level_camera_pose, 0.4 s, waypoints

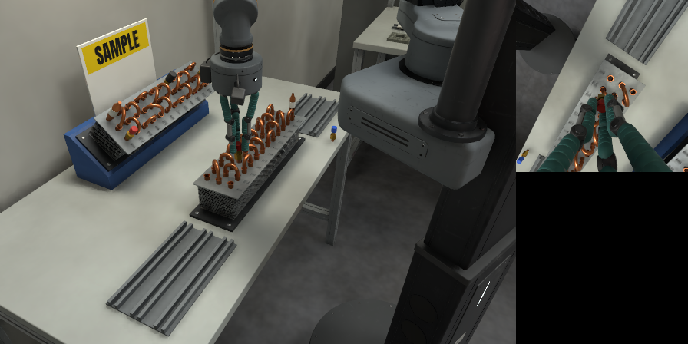R -44 490 762, -1 100 0, -69 -1 -73, 15. Base. Camera 678, 0 60 80, 100 0 0
R489623441499600500431499427015 B500500500

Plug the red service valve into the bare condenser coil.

R484629434498600499433498426000
